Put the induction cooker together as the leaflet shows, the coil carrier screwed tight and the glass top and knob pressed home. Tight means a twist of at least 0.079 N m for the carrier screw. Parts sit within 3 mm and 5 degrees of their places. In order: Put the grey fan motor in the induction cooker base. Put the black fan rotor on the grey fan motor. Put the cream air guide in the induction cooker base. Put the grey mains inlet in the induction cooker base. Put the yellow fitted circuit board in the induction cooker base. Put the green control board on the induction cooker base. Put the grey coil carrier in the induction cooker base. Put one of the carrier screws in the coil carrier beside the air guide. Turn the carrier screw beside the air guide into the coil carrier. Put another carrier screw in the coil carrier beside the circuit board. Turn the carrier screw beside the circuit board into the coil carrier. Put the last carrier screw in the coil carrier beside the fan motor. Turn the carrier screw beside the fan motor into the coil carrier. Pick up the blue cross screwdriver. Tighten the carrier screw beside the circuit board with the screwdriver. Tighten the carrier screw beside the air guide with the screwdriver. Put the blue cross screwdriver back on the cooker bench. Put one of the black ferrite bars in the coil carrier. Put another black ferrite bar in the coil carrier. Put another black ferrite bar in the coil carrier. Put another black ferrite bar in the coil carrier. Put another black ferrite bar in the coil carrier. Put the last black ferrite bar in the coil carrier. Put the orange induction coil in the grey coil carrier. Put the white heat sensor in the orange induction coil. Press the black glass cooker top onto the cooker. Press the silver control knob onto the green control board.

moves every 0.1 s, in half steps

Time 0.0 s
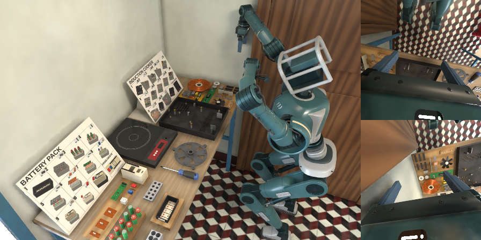C540 R582685640500600500461500408110e609656575 L575717546500600501461500408110e559660472

hold
R500496500 L500496500
R500488500e500488500 L500488500e500488500
R500474500e500472500 L500474500e500472500
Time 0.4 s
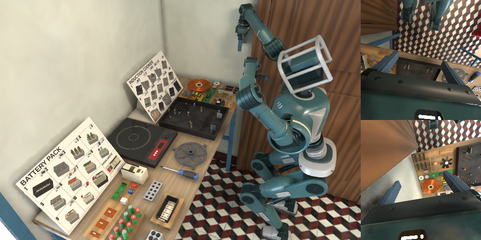C540 R582683640500600500461500408110e609656575 L575715546500600501461500408110e560659472

R500462500e500462500 L500462500e500462500
R500454500e500460502 L500454500e500460500
R500450500e501458506 L500448500e502458500
R500454500e501458504 L500454500e502458500
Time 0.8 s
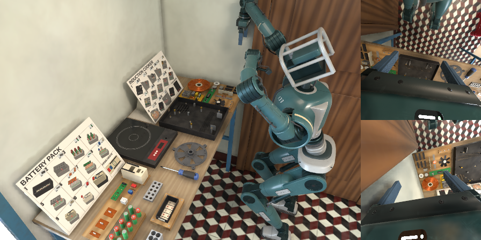C540 R582673640500600500461500408110e609647576 L575705546500600501461501408110e560650472

R500460500e500460500 L500460500e500460500
R500460500e500460500 L500462500e500460500
R500462500e500460498 L500464500e498460500
R500460500e500458500 L500460500e500458500
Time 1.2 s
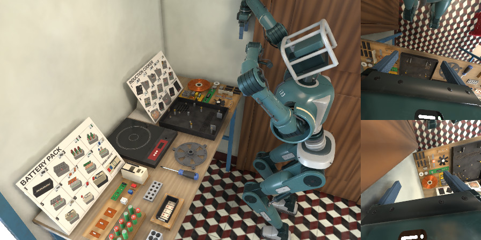C540 R582664640500600500461500408110e609638576 L575696546500600501461500408110e560641472

R500458500e500458500 L500458500e500458500
R500458500e500460500 L500458500e500460500
R500462500e500460498 L500462500e498462500
R500462500e500460498 L500462500e500460500
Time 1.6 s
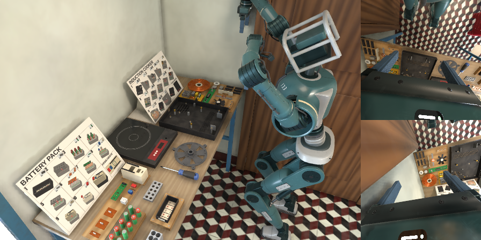C540 R582655640500600500461500408110e609629576 L575687546500600501461500408110e560632472

R500460500e500460500 L500460500e500460500
R500460500e500460500 L500460500e500460500
R500464500e500460498 L500464500e500460500
R500472500e497462494 L500472500e498462500
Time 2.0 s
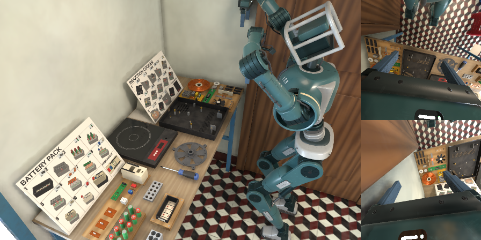C540 R582647640500600500461500408110e609620575 L575679546500600501461500408110e560623472

R500484500e497474494 L500484500e498474500
hold
hold
hold
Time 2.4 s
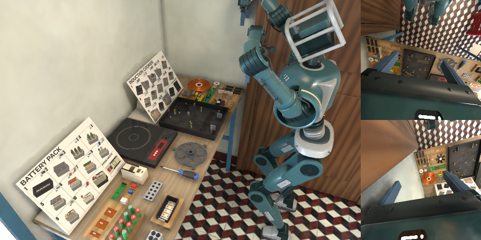C540 R582646640500600500461500408110e609617575 L575678546500600501461500408110e559620472

R500498500
hold
hold
Re517488503
Re529478505
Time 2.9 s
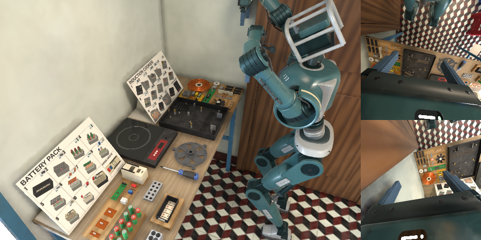C540 R582646640500600500461500408110e610616575 L575678546500600501461500408110e559620472

Re532478506
hold
hold
hold
hold
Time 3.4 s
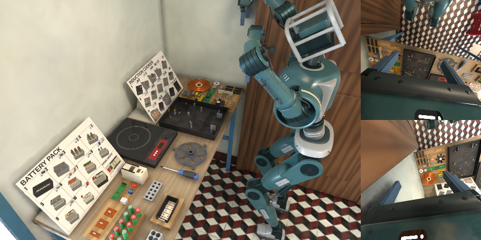C540 R582645640500600500461500408110e614613576 L575678546500600501461500408110e559620472

hold
B501501500
B502505500
B504509500
B506513500
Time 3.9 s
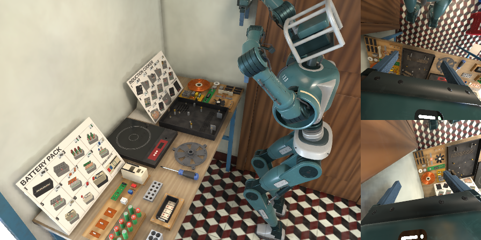C540 R580645638500600500461500408110e613613574 L573678544500600501461500408110e558620471

B508516500
B510520500
B511523500
B512526499
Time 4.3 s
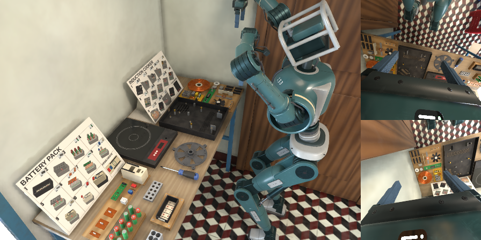C540 R572645631500600500461500408110e606613568 L566678537500600501461500408110e551620465

B514529499
B515532500
B516534500
B516535500
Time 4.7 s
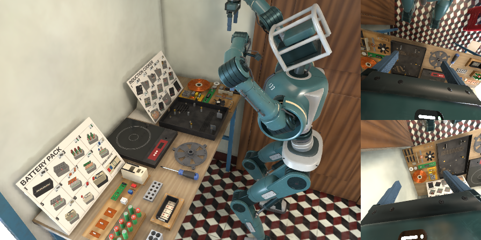C540 R560645621500600500461500408110e594613558 L554678527500600501461500408110e539620455

B517536500
B518537500
B518538499
B518538499
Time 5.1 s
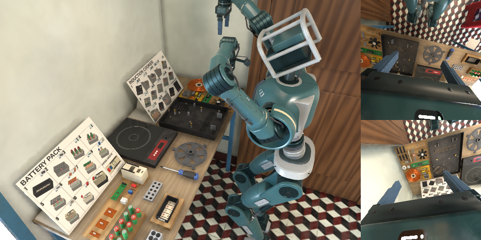C540 R547645609500600500461500408110e581613546 L540678515500600501461500408110e526620443

B518537500
B518537500
B517536499
B516534499
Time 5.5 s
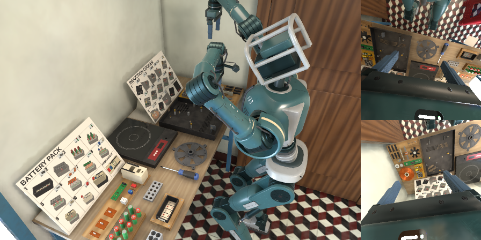C540 R533645597500600501460500408110e567613535 L527678503500600501461501408110e512620431

B515532500
B514530500
B513527500
B511524500
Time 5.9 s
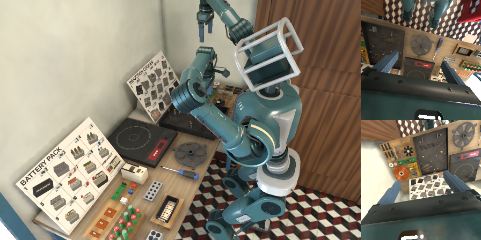C540 R523645588500600501460501408110e556613525 L516678494500600501461501408110e501620422

B510521500
B509518500
B507514500
B505510500
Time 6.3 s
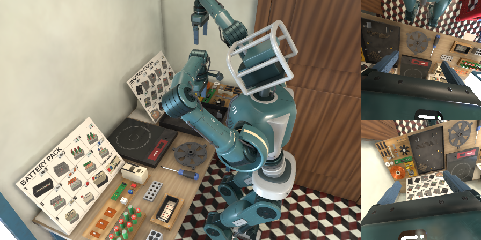C540 R517645583500600501460501408110e549613519 L510678489500600501461501408110e494620416

B503506500
hold
hold
hold
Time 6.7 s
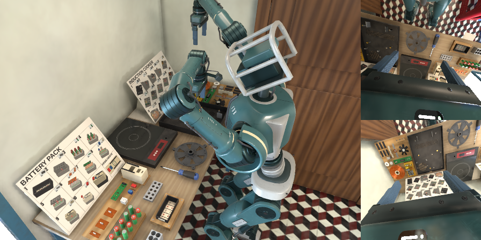C540 R516645582500600500460500408110e548613518 L509678488500600501461500408110e493620415

hold
hold
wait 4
L498502498500498500500
L495502497502492498500e489510494
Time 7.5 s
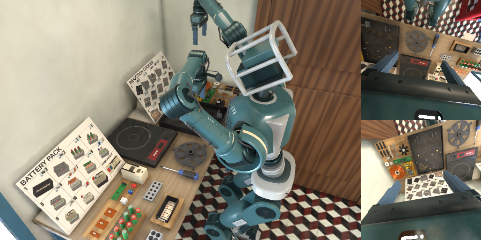C540 R516645582500600500460500408110e548613518 L509678488500600501462501407110e493620415

L493504495503486495500e480520490
L488508492503480493500e475526486
L486512488503472493500e468534482
L481514487504466491500e463542476
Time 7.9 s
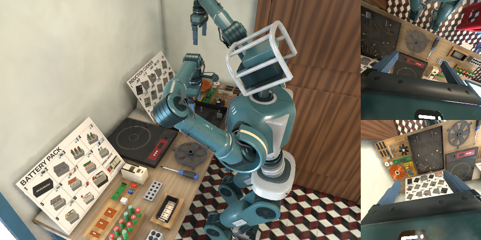C540 R516645582500600500460500408110e548613518 L506680486504600504479505402110e487626412

L477516484506460489500e460550471
L472520481504454489500e461558467
L469524477504446487500e462566462
L467528474503440485500e465574456
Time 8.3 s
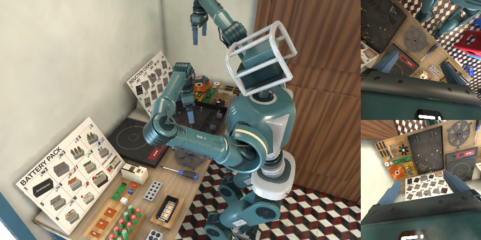C540 R516645582500600500460500408110e548613518 L500685481511599511518509402110e479638404

L462532470501436486500e469578453
L459538465501430486500e476582449
L458542461499424484500e485582444
L457548455497420482500e495584442
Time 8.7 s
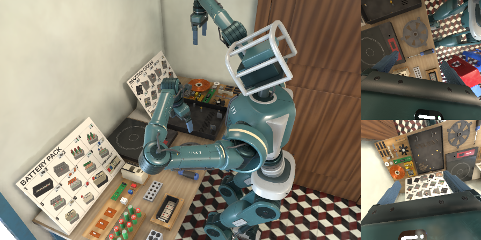C540 R516645582500600500460500408110e548613518 L491694473515597519567504426110e474656393

L456552451493416483500e505580438
L458554447491414485500e515574436
L462554440489412486500e523566439
L466554435487412486500e529560440
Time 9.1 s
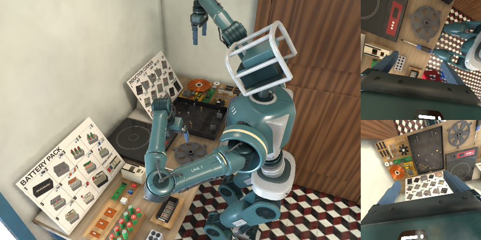C540 R516645582500600500460500408110e548613518 L482706460513597522598490484110e477673379

Re500500498 L469554432486414488500e536550440
L473554430484416491500e542542441
L478548427482420493500e543530447
L485544428483424495500e544520453
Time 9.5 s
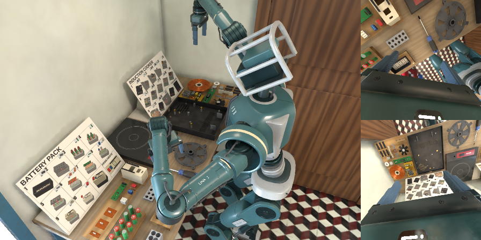C540 R516645582500600500460500408110e548613518 L477717445507598517588486546110e486682366

L487538431483430497500e541516460
L490534435484436499500e539508466
L493526442484446501500e535502467
L497520450486454501500e530498474
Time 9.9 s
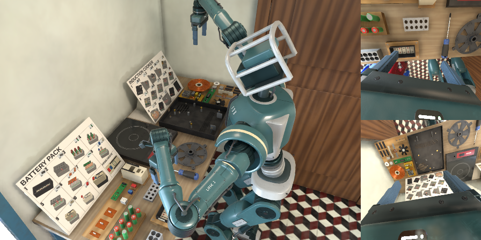C540 R516645582500600500460500408110e548613518 L475724431502600507558493581110e494684358

L500516457488460502500e525498481
L500512465490468502500
L499508474492478501500
L499504484494488501500
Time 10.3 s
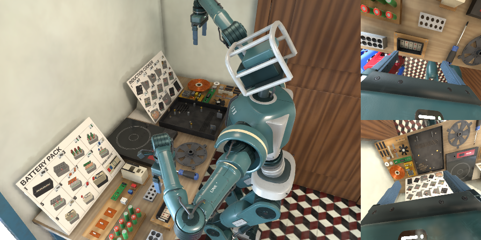C540 R516645582500600500460500408110e548613518 L475726424500600500539500592110e499683354

hold
L500502500
hold
hold
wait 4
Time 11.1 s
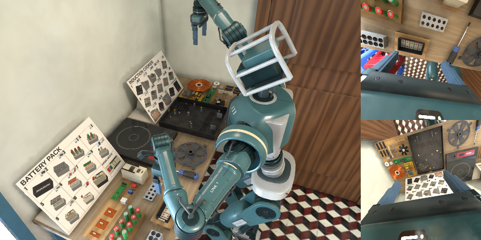C540 R516645582500600500460500408110e548613518 L475726423500600500539500592110e499683354

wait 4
R498500502500502502500
R497498505499502504500
R497498507499502506500e493504505
R496498509499502508500e488506502
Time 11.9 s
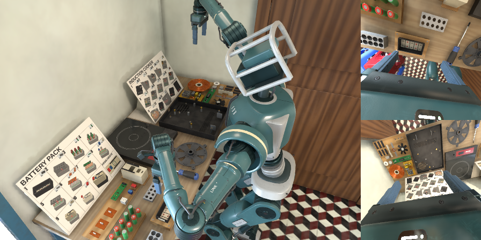C540 R516645583497600500459499409110e548613519 L475726424500600500539500592110e499683354

R494498509499504508500e489506504
R492496512500504510500e491506508
R492494514500504512500e489508508
R491492516500504512500e487508508
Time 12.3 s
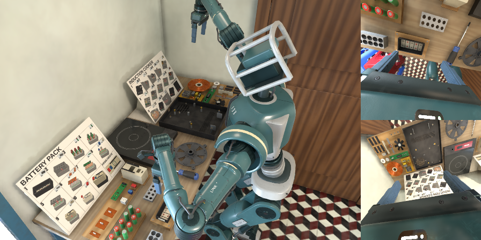C540 R514644585489599500457495410110e545615520 L475726423500600500539500592110e499683354

R489490516503504514500e485508509
R489488518503504516500e487510508 L500500500
R488486521503504516500e485512509
R486482523505504517500e484512511
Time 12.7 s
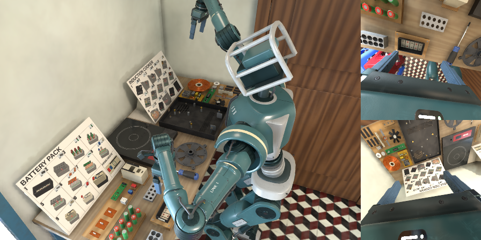C540 R511641590478598502455492411110e542617522 L475726423500600500539500592110e499683354

R486480523508502519500e481514510
R484476523510502521500e481516510
R482470524512502520500e481518510
R480468524516500519500e480520512
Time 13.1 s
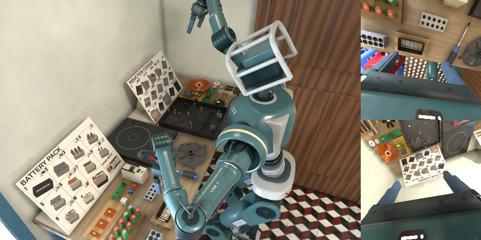C540 R508636595464593509455491411110e538620525 L475726423500600500539500592110e499683354

R479464520518498519500e479520510
R477460519520496519500e477522510
R474456515522494518500e478522512
R471452509524490518500e478524512
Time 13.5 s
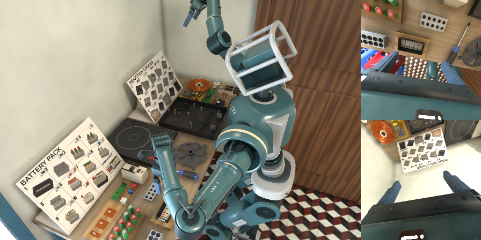C540 R503627599451585521458499409110e534625527 L475726424500600500539500592110e499683354

R468450504528488517500e477528510
R463450497531486515500e477530508
R457448488533482512500e477532508
R453450478534480510500e475532509
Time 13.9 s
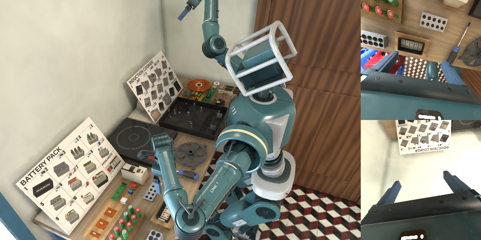C540 R495616598439572533468516407110e529631530 L475726423500600500539500592110e499683354

R447454467536476508500e475534509
R439460456537472503500e477536508
R433468447538470499500e477538508
R431478437540466497500e477540508
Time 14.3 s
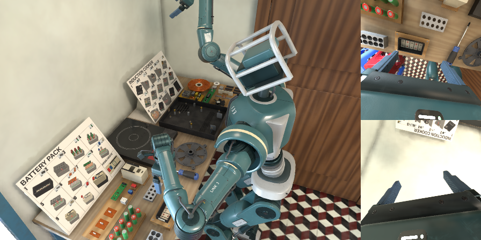C540 R482607589430560539486541410110e524639531 L475726424500600500539500592110e499683354

R430486432543462492500e480540512
R432496431548458487500e483538515
R437504434553454480500e487536519
R444512439560450475500e490532524
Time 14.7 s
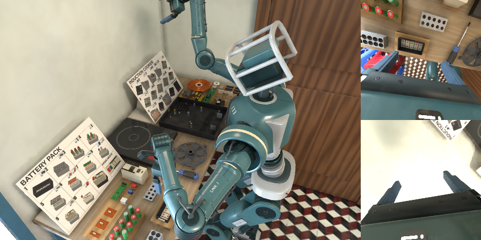C540 R467605573425554537517571432110e520647534 L475726423500600500539500592110e499683354

R451520446569446469500e492528532
R457528455574444462500e499528537
R463534464576444459500e501522540
R468538471572448458500e506520542
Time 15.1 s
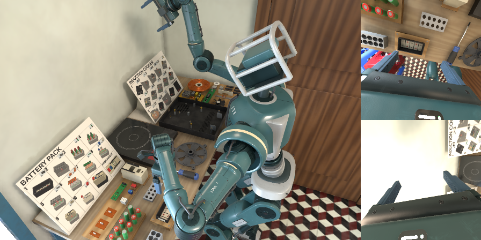C540 R458611563425555536556583492110e519653542 L475726423500600500539500592110e499683354

R477536474562458464500e507514539
R485530472548474473500e511508537
R492518469534492486500e512498532
R502504467518508501500e515490528
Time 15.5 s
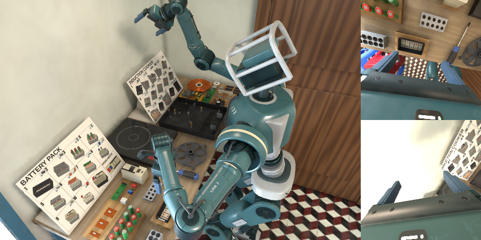C540 R454618556429555543569564533110e521655550 L475726424500600500539500592110e499683354

R508494464505522517500e517482523
R510490464495530527500e518478519
R510490466490532534500e517476515
R511494472488530535500e517478513
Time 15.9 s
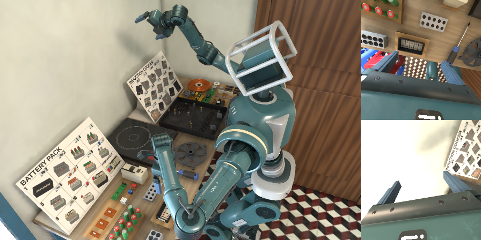C540 R455617548430543557562576519110e525651554 L475726423500600500539500592110e499683354

R510500476486526535500e517478513
R508506478487524537500e517478513
R507512482487524537500e516480511
R506516489486522535500e516480511
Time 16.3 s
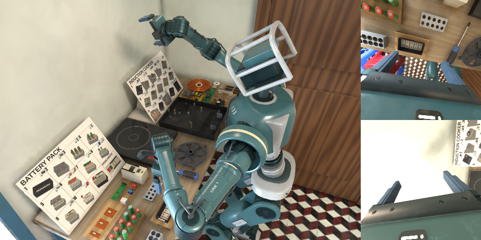C540 R457618543432530567541591501110e528646557 L475726424500600500539500592110e499683354

R507522493486522533500e516480511
R506526497485520531500e516482509
R505528503485518531500e516484511
R505532507487516531500e516486511
